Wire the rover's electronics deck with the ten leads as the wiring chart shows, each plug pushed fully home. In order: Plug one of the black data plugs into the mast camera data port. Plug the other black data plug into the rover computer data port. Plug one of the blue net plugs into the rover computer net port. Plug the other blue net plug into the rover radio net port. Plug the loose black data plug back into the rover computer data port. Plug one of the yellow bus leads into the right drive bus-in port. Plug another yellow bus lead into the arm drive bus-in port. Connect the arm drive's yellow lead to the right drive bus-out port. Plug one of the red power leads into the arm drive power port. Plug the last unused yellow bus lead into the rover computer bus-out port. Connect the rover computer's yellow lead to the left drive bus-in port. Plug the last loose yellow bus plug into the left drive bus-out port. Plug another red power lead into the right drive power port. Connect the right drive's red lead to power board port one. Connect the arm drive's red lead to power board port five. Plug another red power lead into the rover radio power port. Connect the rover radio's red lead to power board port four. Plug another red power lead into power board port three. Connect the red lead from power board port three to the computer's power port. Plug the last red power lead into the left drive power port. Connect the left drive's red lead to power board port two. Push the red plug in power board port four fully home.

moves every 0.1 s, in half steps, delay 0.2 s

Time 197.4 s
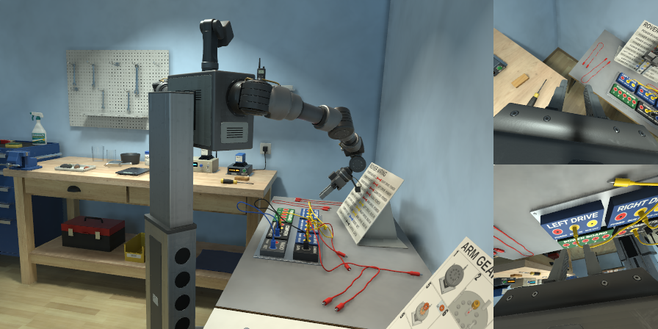C509 R588598631434574514480500402029e591513583 L494526726569571516522500403032e388484728

R496382482533478478500
R495380466550466465500e552444338
R498396453563456452500e535460320
R498418444569450442500
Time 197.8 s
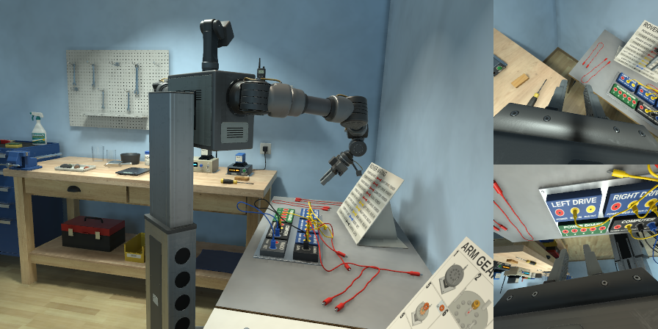C509 R587581630440578519490516402029e598504569 L495526726569571516522500403032e388484728

R500448439569446437500
R499472436566442432500
R500492434560442426500
R498510432555442422500
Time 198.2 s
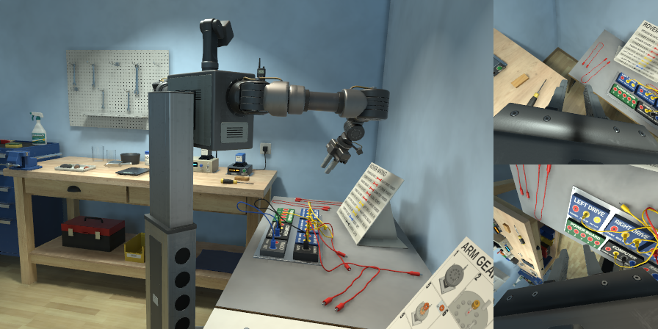C509 R587567619462584539534552421029e603497536 L494525726569571516522500403032e388484728

R498530434549446420500
R497556435544448418500
R498586444539452418500
R504620457530460426500e455566429
